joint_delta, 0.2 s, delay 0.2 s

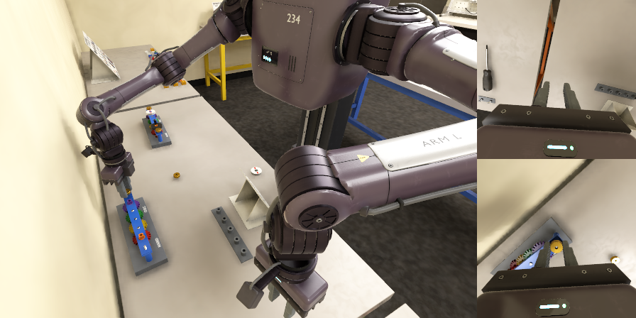R joints 47 33 -51 62 -81 -36 147, 534 -255 88, 0 0 -100, -69 -73 0, 24. L joints 87 69 -102 106 -76 -5 126, 430 343 211, 0 0 -100, 0 -100 0, 28. Torso joints 875. Base. Camera 630 475 699, -49 -63 -60, -79 61 0

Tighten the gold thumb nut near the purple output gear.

R494498511501498493553514 B500500500
